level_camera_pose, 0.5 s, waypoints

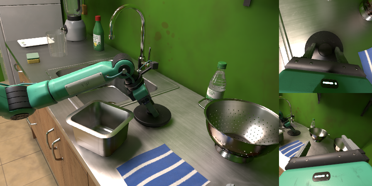R 179 227 168, 48 7 88, 81 -43 -40, 110. L 73 462 727, 55 83 8, 16 -1 -99, 68. Camera 1418, 2 48 88, 100 -5 0
R545557292548507588581457460110 L518616432555583508516499401068

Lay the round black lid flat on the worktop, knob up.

R545557292548507588581457459110 L517608432555583508516499401091
